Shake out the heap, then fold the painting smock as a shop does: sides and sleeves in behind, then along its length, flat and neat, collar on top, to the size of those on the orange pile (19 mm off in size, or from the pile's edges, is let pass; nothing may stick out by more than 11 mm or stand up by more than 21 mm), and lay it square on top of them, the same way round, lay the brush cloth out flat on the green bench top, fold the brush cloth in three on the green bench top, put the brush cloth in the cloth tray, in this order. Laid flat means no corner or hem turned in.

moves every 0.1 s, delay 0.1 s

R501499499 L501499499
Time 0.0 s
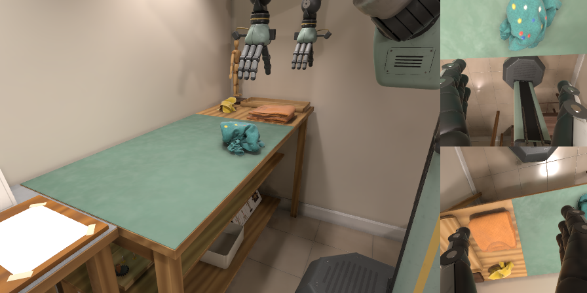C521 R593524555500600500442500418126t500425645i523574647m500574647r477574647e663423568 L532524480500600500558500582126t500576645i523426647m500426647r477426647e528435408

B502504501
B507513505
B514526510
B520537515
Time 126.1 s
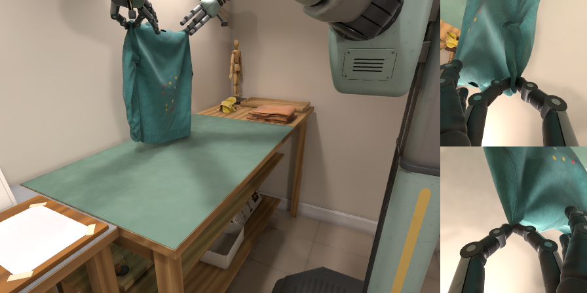C521 R468488542425565495507500400000t500489646i523578645m500505648r477578645e596451562 L431487474477566572405500470000t500510645i523422645m500495647r477423646e486454357

R472502517500499503500 L471503516503498501500
R472501516500499503500 L472502516503499501500
R472502516500499503500e476503489 L471502515503499501500
R474504514500499503500 L474503514
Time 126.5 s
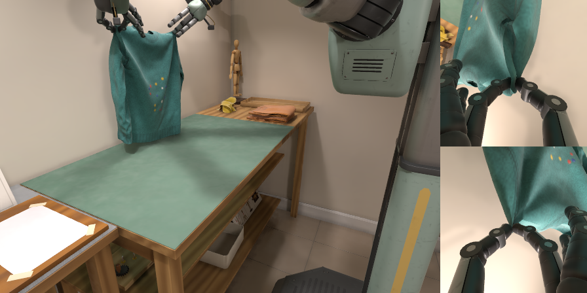C521 R455489549422563493509500400000t500489646i523578645m500505648r477578645e587454560 L418489482476563574405501468000t500510645i523422645m500495647r477423645e483455368

R490508505 L490509505501499501500
R508514495 L509514496
R518516490 L517517490
R520517489 L519517490
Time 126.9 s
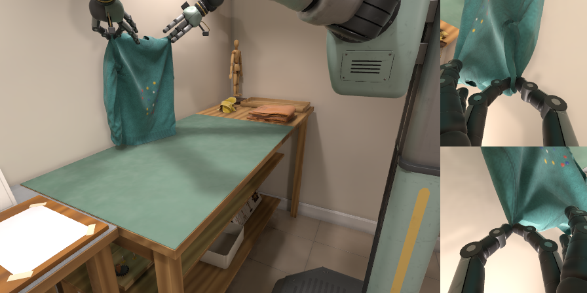C521 R451494551421561492510500401000t500489646i523578645m500506648r477578645e584456559 L415494484475562574406500467000t500510645i523422645m500495647r477423645e482458372

R520521490500500499500 L520520490500499500500e500508483
R520522491500499498500 L520522490499499500500
R522523490500500498500 L522522489498499499500
R523522489500500498500 L523522488498499499500
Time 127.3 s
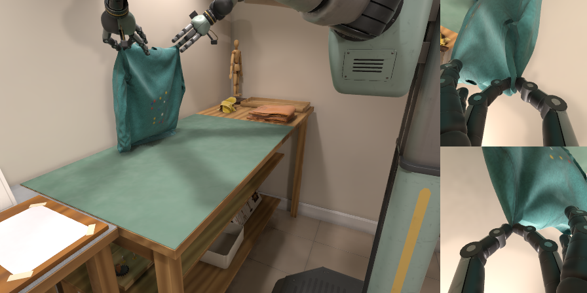C521 R460504546422562492510501401000t500489646i523578645m500506648r477578645e590460563 L423503479473563573406500466000t500510645i523422645m500495647r477423646e482462362

R522521487500500498500 L523521488498499499500
R522522486500500497500 L523522487498499499500
R522522487 L522521488498499499500
R522522489501500498500e509505504 L521521488498499499500
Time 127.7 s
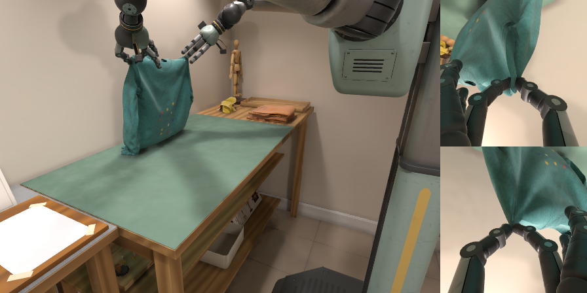C521 R470514541424565493510500400000t500489646i523578645m500506648r477578645e596464567 L433513474473565571407500464000t500510645i523422645m500495647r477423646e483466355

R522522489501499497500 L522522488498499499500
R522521489 L522522487498499499500
R522522488500500498500 L522522487498499499500
R522521488500500498500 L522521488498499499500
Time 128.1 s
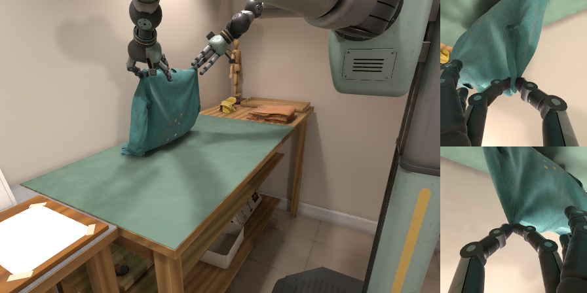C521 R479524536426567493510501401000t500489646i523578645m500506648r477578645e601467569 L442523468472568568407500462000t500510645i523422645m500495647r477423646e485469348

R522521488500500498500 L522522488498499499500e503504492
R523522489500500497500 L522521489498499499500
R522521488 L522520489498499499500
R522521488500500498500 L522521489498499499500
